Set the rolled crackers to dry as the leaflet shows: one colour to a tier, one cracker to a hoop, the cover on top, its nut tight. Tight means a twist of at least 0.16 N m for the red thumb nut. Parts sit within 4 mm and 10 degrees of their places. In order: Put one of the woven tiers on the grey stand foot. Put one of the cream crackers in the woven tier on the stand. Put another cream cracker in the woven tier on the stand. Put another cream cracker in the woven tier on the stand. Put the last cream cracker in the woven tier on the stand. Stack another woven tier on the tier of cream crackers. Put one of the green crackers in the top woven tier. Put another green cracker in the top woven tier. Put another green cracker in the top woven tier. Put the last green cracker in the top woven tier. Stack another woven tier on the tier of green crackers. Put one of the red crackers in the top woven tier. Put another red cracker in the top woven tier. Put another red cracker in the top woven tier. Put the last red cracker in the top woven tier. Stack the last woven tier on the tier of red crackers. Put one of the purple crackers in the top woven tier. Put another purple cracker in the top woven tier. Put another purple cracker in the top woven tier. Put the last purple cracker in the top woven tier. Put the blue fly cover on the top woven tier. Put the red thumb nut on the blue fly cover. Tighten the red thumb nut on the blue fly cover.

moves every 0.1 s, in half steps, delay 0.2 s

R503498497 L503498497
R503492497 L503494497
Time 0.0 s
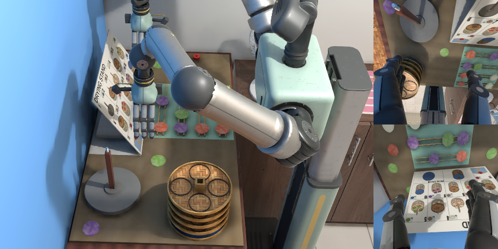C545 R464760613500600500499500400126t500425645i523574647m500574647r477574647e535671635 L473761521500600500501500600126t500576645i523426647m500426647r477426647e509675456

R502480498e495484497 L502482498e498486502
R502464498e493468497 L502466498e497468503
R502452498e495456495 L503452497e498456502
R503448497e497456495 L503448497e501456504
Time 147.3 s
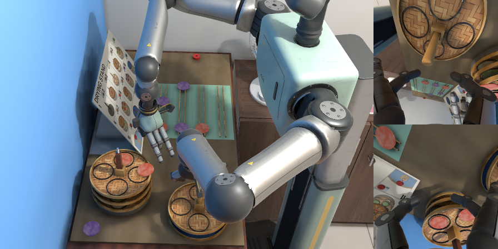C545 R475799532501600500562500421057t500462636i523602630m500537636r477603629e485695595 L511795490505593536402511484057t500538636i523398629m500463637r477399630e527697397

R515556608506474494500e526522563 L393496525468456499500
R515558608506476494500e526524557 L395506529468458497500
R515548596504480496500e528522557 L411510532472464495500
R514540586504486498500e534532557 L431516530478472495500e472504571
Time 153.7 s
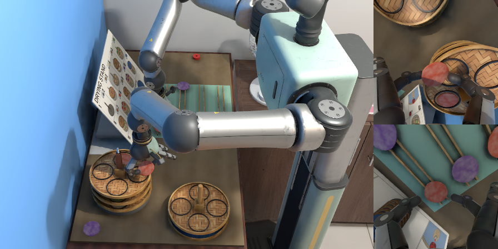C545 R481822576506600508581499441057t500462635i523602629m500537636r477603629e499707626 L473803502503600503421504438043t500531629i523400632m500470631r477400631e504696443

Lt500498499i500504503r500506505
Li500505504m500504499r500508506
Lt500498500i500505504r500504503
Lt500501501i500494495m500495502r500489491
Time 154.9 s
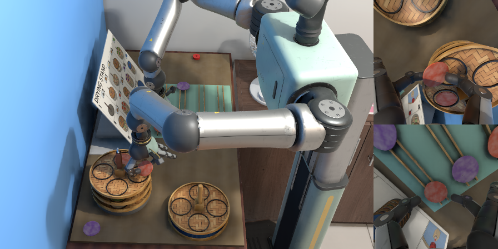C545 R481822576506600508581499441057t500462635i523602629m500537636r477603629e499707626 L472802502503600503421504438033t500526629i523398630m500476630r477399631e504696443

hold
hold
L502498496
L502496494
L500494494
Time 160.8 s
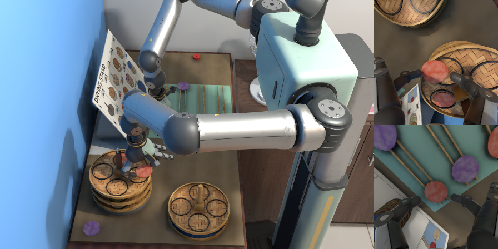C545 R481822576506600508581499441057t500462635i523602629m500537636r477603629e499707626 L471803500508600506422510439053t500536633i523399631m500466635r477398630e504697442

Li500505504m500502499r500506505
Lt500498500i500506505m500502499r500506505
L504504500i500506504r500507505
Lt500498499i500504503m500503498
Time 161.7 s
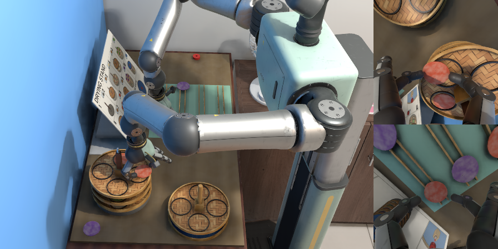C545 R481822576506600508581499441057t500462635i523602629m500537636r477603629e499707626 L471803500508600506422510439047t500534631i523410639m500470633r477411639e504698442

L504490500t500497499i500503502m500503499r500502501
L502488500i500505502r500503501
hold
Lt500498499
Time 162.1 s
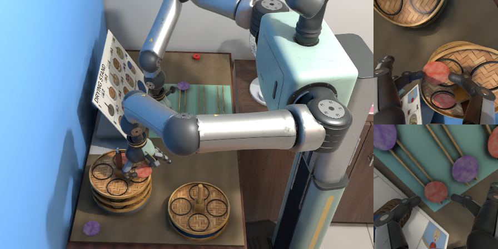C545 R481822576506600508581499441057t500462635i523602629m500537636r477603629e499707626 L471802500508600506422510439046t500533631i523414641m500470632r477415642e504697441

hold
hold
R504512498 L498496496500500502500
R504526500 L492494494
R504524500 L488496490498498504500
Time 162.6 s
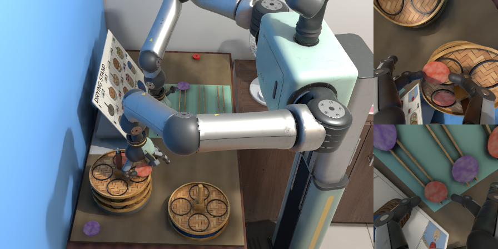C545 R481822576506600508581499441057t500462635i523602629m500537636r477603629e499707626 L471802500508599506422510439046t500533631i523418643m500470632r477418643e504697441

R504514500 L486498488496498504500
R502508500 L486498488496500504500
R502504500t500502497m500498497 L490500490
R502504498t500502499m500497500r500499501 L498504494500500502500
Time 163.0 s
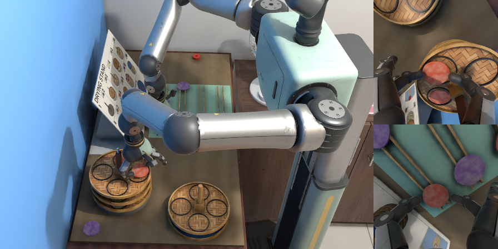C545 R481827576506599508581499441057t500462635i523602629m500537636r477603629e498709625 L468801499506600505422507438046t500533631i523418643m500470632r477418643e504696442

R502504498t500504498i500496503m500494499r500495504 L502506496500500502500
R502504498t500502496i500500499m500497496r500501500 L502504498
Rt500503495i500501499m500501499r500501499 Lm500503499
Rt500500501i500502499m500499500r500502499 Lt500499500m500501500
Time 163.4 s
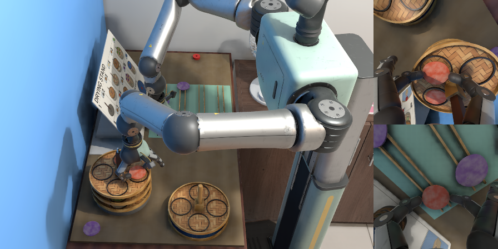C545 R481828576506599508581499441052t500464634i523601630m500534635r477601630e498710624 L466802498504600504422506438046t500533631i523418643m500470632r477418643e504696442

Rt500501503i500498502m500495501r500495504 Lt500500499m500500499
Ri500494505m500493500r500494505 Lt500500499m500500499
Rt500503500i500494505m500494498r500494505 Lt500500501m500500501
Ri500494505r500494505 Lt500502502i500497499m500499502r500497499
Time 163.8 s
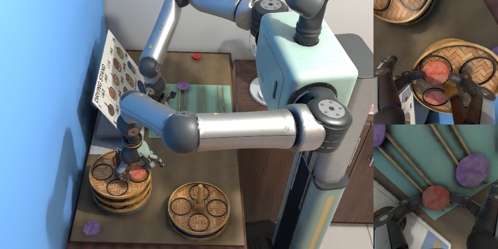C545 R481829576506600508581499441051t500465632i523602630m500534634r477601630e498710624 L466802498504600504422505438046t500533631i523418643m500469632r477418643e504697442

Rt500504498i500494505r500493505 L502494498i500488494m500497502r500490494
Ri500493505r500493505 Lt500503503i500485491m500495504r500487492
R502496498i500494504 L506490498i500487491r500487492
R500484496i500496503r500495503 L520482495504506502500t500502502i500491493r500490493
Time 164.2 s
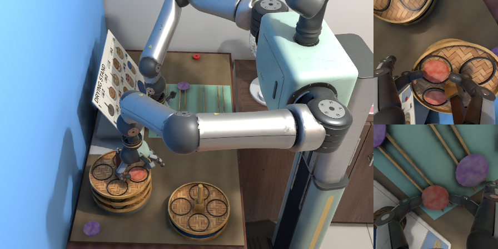C545 R481829576506600508581499441050t500465633i523596635m500532634r477593637e498710624 L466802498504600504422505438048t500534632i523414641m500468634r477414641e504696442

R498470490t500503499i500495503m500496499 L536472493510514504500t500499499i500493494m500501497r500492494
R491454478i500496503 L566474486516524506500t500497497m500502500e524480421
R483440466502504500500i500498501r500497501 L592482482520530507500t500495496i500501501m500505499r500501500e533486405
R475428459500516502500t500502499i500498501m500496498r500497501 L611490479526536507500t500499497i500499499m500501497r500499499e545500393
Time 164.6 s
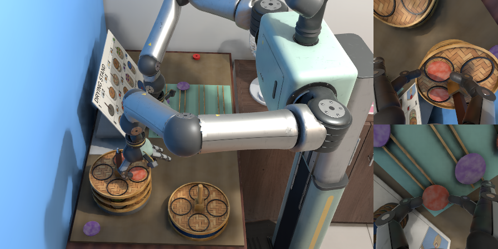C545 R480825576506600507581499441047t500466632i523591639m500531633r477587641e498709624 L470799497503600507419506442054t500537634i523400631m500465636r477400632e506694437

R471420455500526502500i500500499r500497501 L619500479530540505500t500500501i500500501m500502499r500499499e553514393
R465414453500536500500i500498501r500498501 L622508485530540503500t500499501i500505504m500504499r500501500
R459408447500540500500i500497502e479454461 L618512489530540499500t500502500i500499499m500499498r500497497
R457406445498542500500i500495503e481436455 L605518479530538497500t500501500i500499499m500500499r500497497
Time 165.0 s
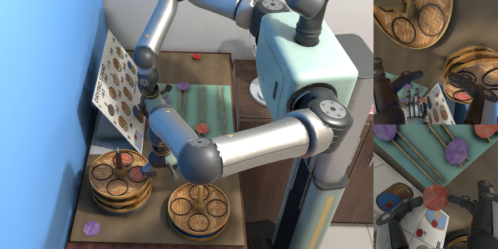C545 R475811568506600507574500433047t500466631i523587640m500531633r477583642e496702621 L492797494501597524406510466048t500533631i523398630m500468633r477400632e515693414

R455406445498542502500i500497502e483430446 L587520466526536497500t500498499i500498498m500503498r500498498
R452412443500542502500e484436442 L561522446524532495500t500501499i500496496m500498499r500494494
R450416437500542502500e484438432 L532522437520526495500r500493494
R448422437500542502500e486446428 L513526448512516496500m500497500
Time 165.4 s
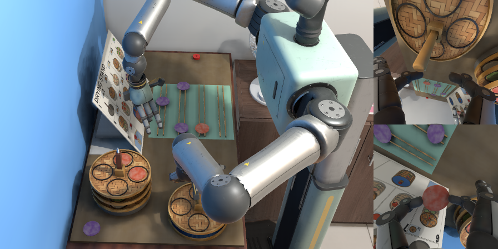C545 R465791556507600504550500413047t500466631i523584643m500531633r477582643e492690613 L514800490511590542401514497047t500534631i523402633m500469632r477403634e528700397

R446424433500542502500i500501499e488450420 L503526468506508498500r500496496
R448432427500542500500e490458412 L500518488i500495495r500499499
R448440417500542502500e489470404 L502506498
R451456407500542502500i500499500e489484392
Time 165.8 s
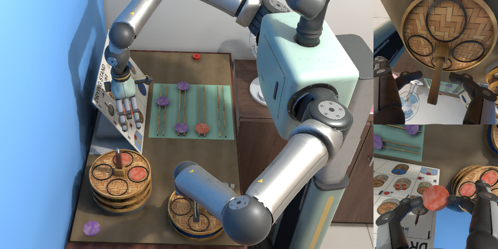C545 R454774542507600502520500402047t500466631i523584643m500531633r477582643e490677598 L518805479520585549402516511050t500535630i523403634m500467632r477397629e537703389

R457476401500540502500e493494384
R465500397500540504500
R475524397500542504500
R486552410500542502500
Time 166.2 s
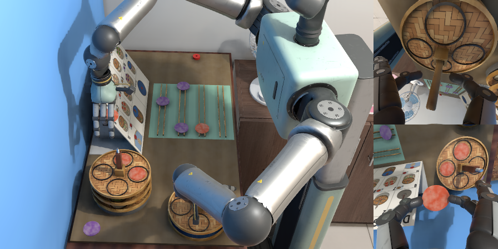C545 R443765523507600500489501401047t500466631i523583642m500531633r477582643e488672576 L518806479520585549402516512050t500535630i523402633m500467632r477397629e537704389

R490570430500538502500
R497578456500532504500
R503580478500524504500
R504578496498512502500
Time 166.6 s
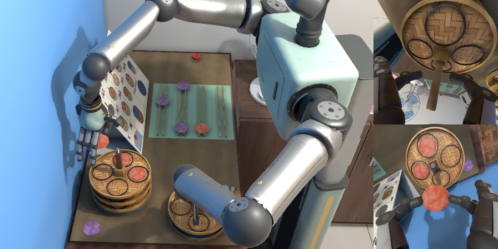C545 R438774502505600499459501409047t500466631i523583642m500531633r477582643e486683555 L518806478520585549402516512050t500535630i523402633m500467632r477397629e537704389

R504574502
R502566506
R502552504
R502536504
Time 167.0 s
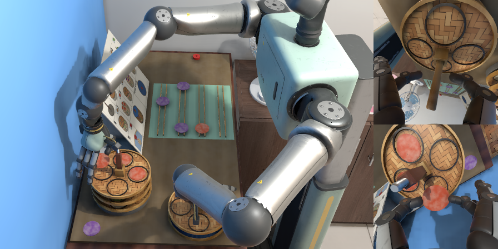C545 R438791499504600499449501414047t500466631i523583642m500531633r477582643e485695551 L518806478520585549402516512050t500535630i523402633m500467632r477397629e537704389

R502522502
R502510502
R502502504
hold
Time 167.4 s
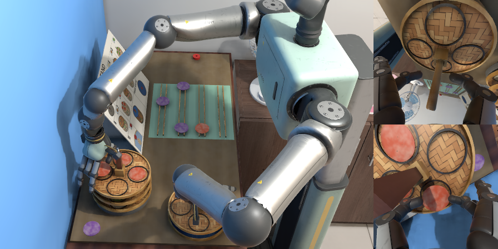C545 R438800499504600498449501414047t500466631i523583642m500531633r477582643e485701550 L518806478520585549402516512050t500535630i523402633m500467632r477397629e537704389

hold
hold
R502498502500502500500
L500498504
L500498506
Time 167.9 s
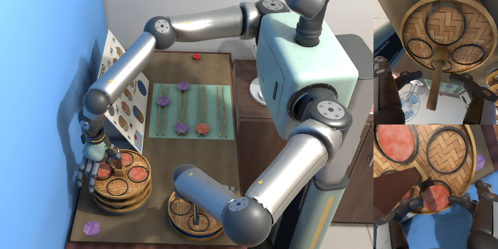C545 R438801499504600498449501414047t500466631i523583642m500531633r477582643e485702550 L518806478520585549402516512050t500535630i523402633m500467632r477397629e537704389

hold
hold
R504498504
hold
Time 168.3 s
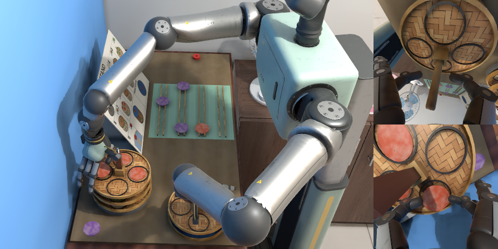C545 R438801499504600498449501414047t500466631i523583642m500531633r477582643e485702550 L518806479520585549402516512050t500535630i523402633m500467632r477397629e536704389

R504500504
R504502506
R504504506
hold
Rm500498499
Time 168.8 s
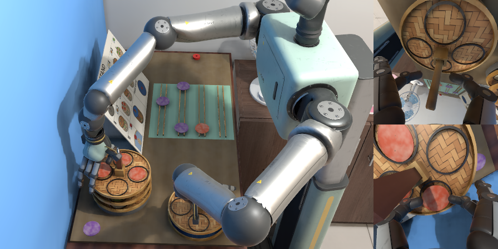C545 R438801499504600499449501414047t500466631i523583642m500531633r477582643e485702550 L518806479520585549402516512050t500535630i523402633m500467632r477397629e536704389

Rt500500501m500499500
Rt500499501m500500501
R504496502m500501502
R504494502m500500501
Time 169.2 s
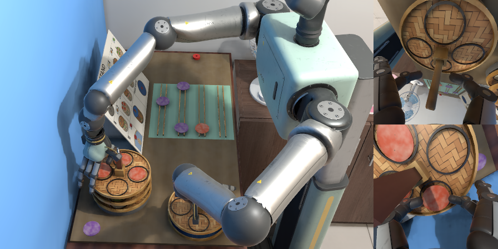C545 R438802499504600498449501414048t500466631i523583642m500532633r477582643e485702550 L518806479520585549402516512050t500535630i523402633m500467632r477397629e536704389

R502494502t500499502i500502499m500501502r500503499
R502488502t500496505i500511494m500505504r500511494
R502476504i500515491m500505504r500515491
R504462504t500498501i500513491m500502501r500512491
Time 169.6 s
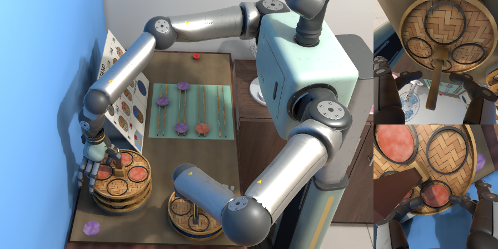C545 R438801499504600498449501414050t500465633i523584642m500533635r477584642e485702550 L518806479520585549402516511050t500535630i523402633m500467632r477397629e537704389

R504452502i500508494m500500499r500509493
R502442502i500506495r500506495
R502434504t500500499r500505496
R506430510
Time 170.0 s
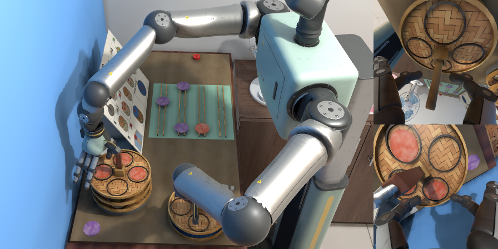C545 R438793499504600498449500414056t500462636i523599632m500536637r477599632e485698552 L518806479520585549402516512050t500535630i523402633m500467632r477397629e537704389

R511430520i500501499e503452522
R521436543e501440550
R536448573e500442586
R549466597500502500500i500502498e501458614
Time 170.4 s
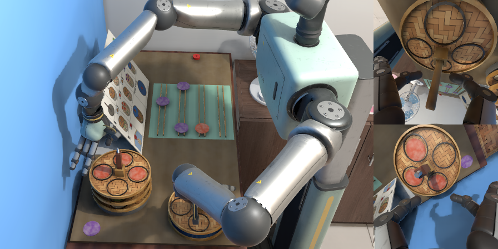C545 R439778501503600498449500414056t500462635i523602630m500536637r477603629e485688556 L518806479520585549402516512050t500535630i523402633m500467632r477397629e537704389

R557484609502508502500i500502498
R563500606502512502500
R567512600502514502500
R572526588502514502500
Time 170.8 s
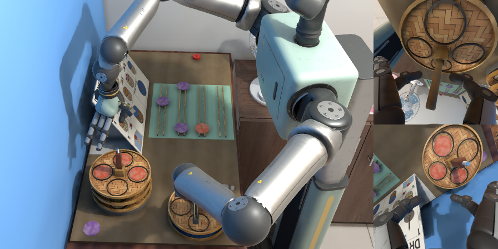C545 R449772522502600499445500416056t500462635i523601631m500536637r477603629e486678579 L518806479520585549402516512050t500535630i523402633m500467632r477397629e537704389

R578536574504514504500e518514580
R586548560504514504500e516518562
R593560546504514504500e509528546
R593566540504514502500e503540530
